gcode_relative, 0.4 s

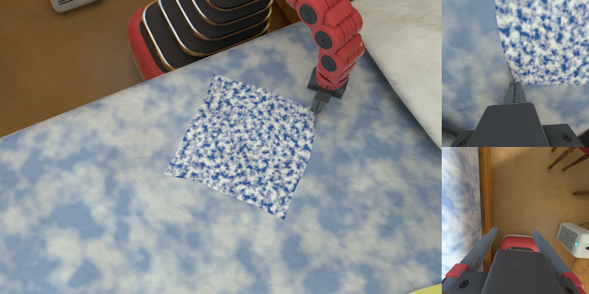R 640 101 779, 0 0 -100, 0 -100 0, 80. L -45 629 633, 0 0 -100, 70 -72 0, 3. Camera 419 997 1617, -19 -35 -92, -90 43 2

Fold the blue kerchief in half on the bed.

T1 G91 G1 X0.1 Y-0.2 Z0.0
T2 G91 G1 X1.0 Y-1.5 Z1.0 A0.0 B0.0 C0.0 S4.9
